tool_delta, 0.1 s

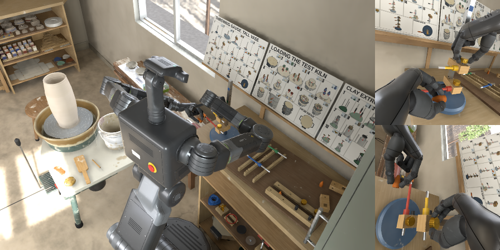R 176 1123 1327, 45 89 0, 0 0 100, 18, tips 15 30 124, 24 64 125, 7 62 125, -10 42 56, -22 42 51. L 67 1204 1377, 58 57 -58, -80 28 -52, 9, tips 15 -34 125, 24 -59 126, 6 -58 126, -10 -42 59, -21 -40 54. Base. Camera 1315, 0 67 74, 100 0 0

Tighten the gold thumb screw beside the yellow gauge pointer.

R501499500500500500485t501510497i499494498m499494497r500500500l501499500 L501469471491515489491t500493498i500503499m500504498r500500500l501501500 B500500500
